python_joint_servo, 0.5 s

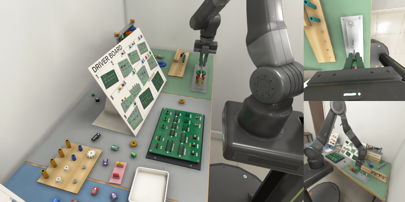R joints 52 41 97 0 42 38, 287 -394 873, 0 0 -100, -100 0 0, 11. Torso joints 460. Camera 305 602 1372, 20 -76 -62, -97 -26 1
arm.servo_j([0.903, 0.715, 1.695, -0.005, 0.727, 0.669])
arm.gripper.move(0.011)
torso.move(0.460)

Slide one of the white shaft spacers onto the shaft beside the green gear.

arm.servo_j([0.902, 0.742, 1.700, -0.005, 0.695, 0.669])
arm.gripper.move(0.000)
